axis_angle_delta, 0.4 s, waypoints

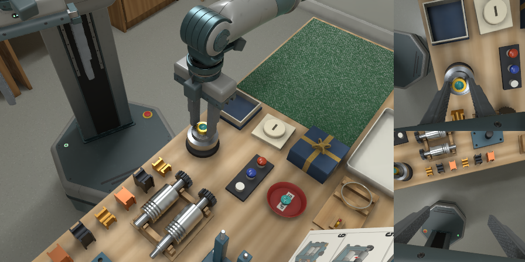R 506 -131 268, 0 0 -100, 0 -100 0, 128. L 581 141 77, -1 0 -100, 94 34 -1, 40. Base. Camera 1026 -111 698, -55 29 -78, 47 88 0

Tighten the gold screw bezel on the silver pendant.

right position: 0.0 0.0 0.0
left position: 0.0 0.0 0.0; rotation: 0.00 0.00 1.00 55.9
base: 0.0 0.0 0.0
